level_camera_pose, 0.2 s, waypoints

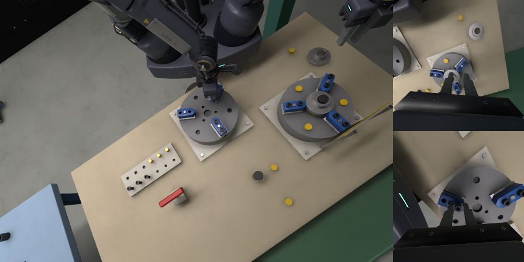R -56 633 345, 0 100 1, 2 1 -100, 24. L 327 471 383, -1 100 0, 99 1 13, 24. Base. Camera 763, -18 94 29, 98 19 0
R486658336500600501502501400024 L582618346499600500599501513024 B500500500

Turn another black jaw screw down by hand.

R486658336500600501504501400024
